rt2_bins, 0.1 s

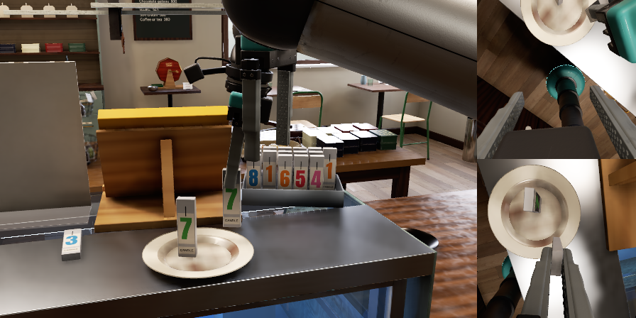R 498 -28 120, 15 7 -99, 42 -91 0, 11. L 398 50 205, 0 0 -100, 0 -100 0, 80. Camera 128 611 360, 47 -84 -27, -87 -49 0

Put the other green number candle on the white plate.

0 129 138 126 128 128 128 255 128 128 128 128 128 128 0
